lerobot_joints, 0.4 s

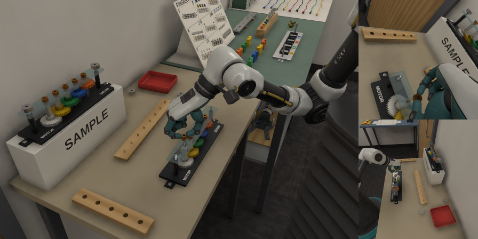R joints 0 16 125 10 -86 13, 418 -289 93, 0 0 -100, 100 -8 0, 4, tips 18 33 106, 19 59 108, 6 45 62, -10 42 56, -22 42 51. Torso joints 371. Base. Camera 605 302 608, -23 -77 -59, -96 28 0
{"j1.pos": -0.2, "j2.pos": 16.3, "j3.pos": 125.3, "j4.pos": 10.0, "j5.pos": -86.2, "j6.pos": 13.2, "grip.pos": 4, "thumb_x.pos": 17.7, "thumb_y.pos": 33.2, "thumb_z.pos": 106.2, "index_x.pos": 18.5, "index_y.pos": 58.7, "index_z.pos": 107.8, "middle_x.pos": 6.5, "middle_y.pos": 45.1, "middle_z.pos": 62.3, "ring_x.pos": -10.0, "ring_y.pos": 42.3, "ring_z.pos": 56.2, "little_x.pos": -21.7, "little_y.pos": 41.5, "little_z.pos": 51.4, "t1.pos": 370.6, "forward.pos": 0.0, "left.pos": 0.0, "turn_left.pos": 0.0}

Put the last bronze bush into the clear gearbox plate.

{"j1.pos": -1.2, "j2.pos": 16.2, "j3.pos": 124.5, "j4.pos": 9.8, "j5.pos": -84.5, "j6.pos": 13.0, "grip.pos": 0, "thumb_x.pos": 18.1, "thumb_y.pos": 35.4, "thumb_z.pos": 104.3, "index_x.pos": 18.6, "index_y.pos": 54.0, "index_z.pos": 105.1, "middle_x.pos": 6.5, "middle_y.pos": 44.3, "middle_z.pos": 62.8, "ring_x.pos": -10.6, "ring_y.pos": 41.8, "ring_z.pos": 56.6, "little_x.pos": -20.9, "little_y.pos": 40.6, "little_z.pos": 52.2, "t1.pos": 370.6, "forward.pos": 0.0, "left.pos": -0.1, "turn_left.pos": 0.0}
